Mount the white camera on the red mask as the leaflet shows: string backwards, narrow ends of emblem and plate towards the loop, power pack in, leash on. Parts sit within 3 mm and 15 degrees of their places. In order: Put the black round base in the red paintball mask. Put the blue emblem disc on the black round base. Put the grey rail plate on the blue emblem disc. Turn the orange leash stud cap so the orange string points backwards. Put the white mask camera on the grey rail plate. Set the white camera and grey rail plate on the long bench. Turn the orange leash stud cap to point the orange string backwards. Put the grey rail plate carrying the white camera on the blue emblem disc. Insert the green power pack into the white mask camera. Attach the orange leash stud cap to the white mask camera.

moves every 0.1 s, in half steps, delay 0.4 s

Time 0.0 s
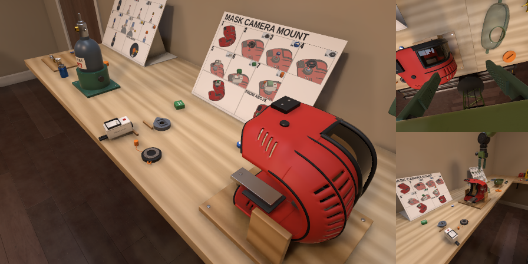C536 R572544310499600500565500424104e499409255

hold
B500500505
B500500516
B500500531
B500500546
B500500558
B500500565
B500500568
B500500567
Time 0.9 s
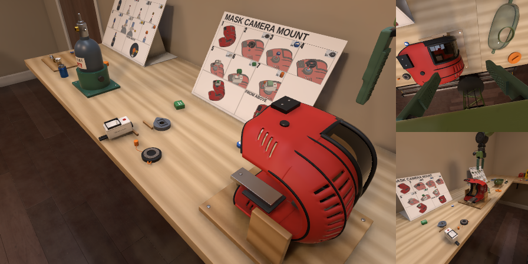C536 R563544321499600500570500428104e496409259

B500500563
B500500554
B500500543
B500500529
B500500513
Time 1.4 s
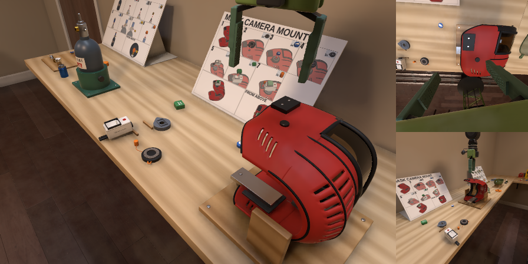C536 R525544355499600499586500448104e476409278

hold
hold
hold
hold
R493514504500498500470
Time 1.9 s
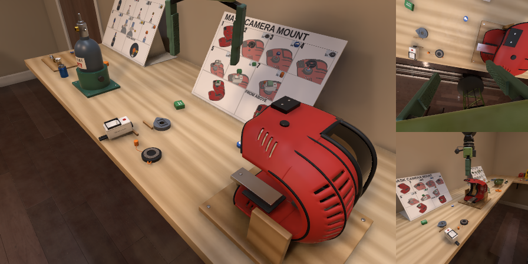C536 R504544367500600499591500459104e462409286

R483532508500494500500
R472550517500492500500
R463562519500490500500
R459572521500488500500
R457574522500488500500
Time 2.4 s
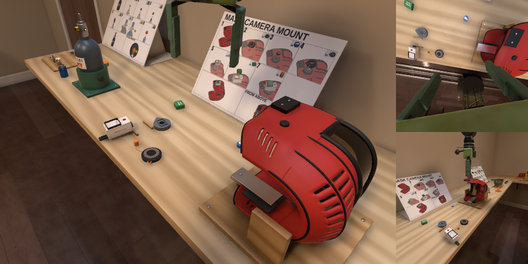C536 R503546367499600499591500460094e462410286

R456574524500488500500
R453574524500486500500
R455574522500486500500
R457574522500488500500
R457574522501488501500
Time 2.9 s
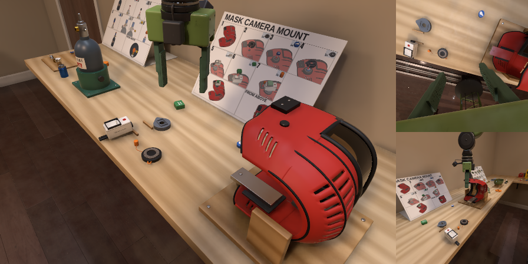C536 R493564373500600499595500470074e461417298

R456572521501488501500
R457568519500488500500
R462566521500488500500
R472554517501490499500
R480538511501494499500
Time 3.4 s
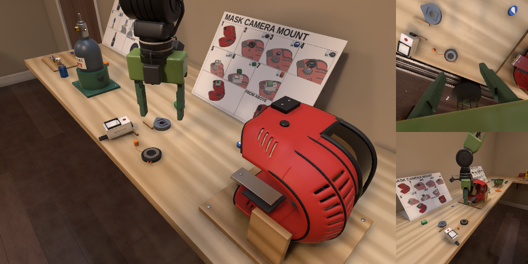C536 R480585379499600499598500482074e458428313

R489518506
hold
R501498499
hold
hold
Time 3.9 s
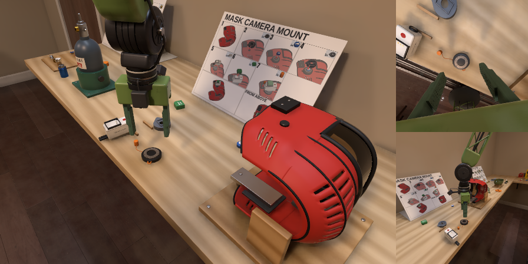C536 R472600384500600499600500490074e454438325

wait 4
R500508500499500501488
R500516500
R500528500
R499536499
R499542499
R499544499501498501500
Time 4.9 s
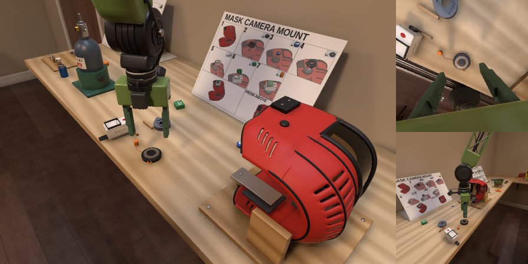C536 R472600383500600499600500490071e455439325

R500542500
R500540500500500500500
R497530500
R499520499
R501512499
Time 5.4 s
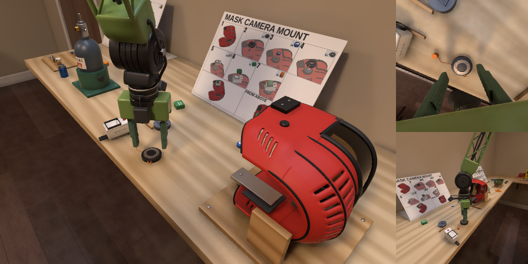C536 R472610383499600499600501491062e456445330

hold
hold
R500500500500500500460
R500500500500500500460
R500500500500500500460
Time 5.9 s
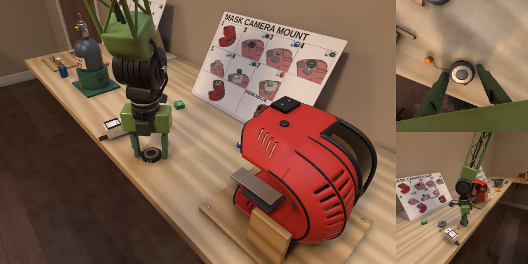C536 R472618383499600499600501491062e457451334

R500498500500500500490
R500500500500500500490
R500500500500500500490
hold
hold
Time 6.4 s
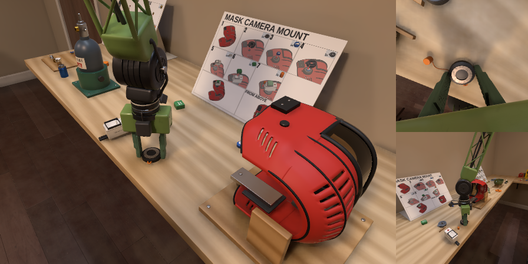C536 R472618383499600499600501491051e457451334

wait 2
R500488500
R501476501
R503466500500506500500
R503460500500512500500
R501456499500520500500
R503458497500526500500
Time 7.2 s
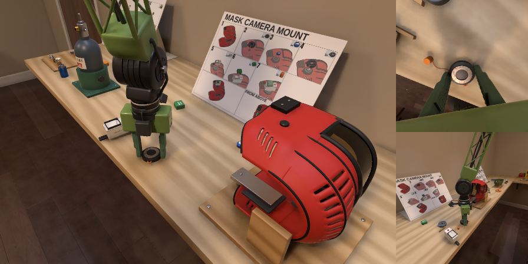C536 R472616383499600499600501491051e457449333

R504462499500528500500
R503460500500528500500
R500460500500526500500
R501464501500524500500
R501470499500520500500
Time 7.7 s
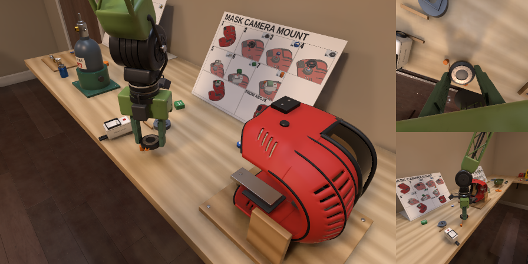C536 R473605383499600499596501474051e456441326

R501480496499514501500
R501490499
R501498501500502500500
R500500500
hold
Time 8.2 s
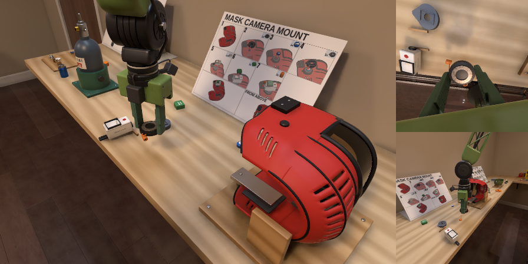C536 R473596383499600500589501454051e455436322

hold
hold
hold
hold
hold
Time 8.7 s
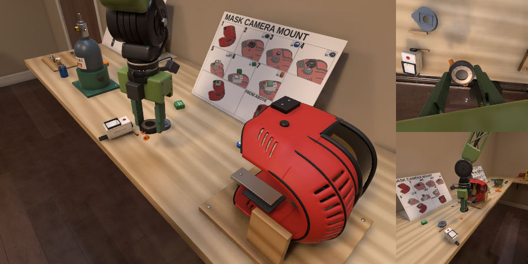C536 R473594383499600499587501451051e455435321

hold
hold
hold
hold
hold
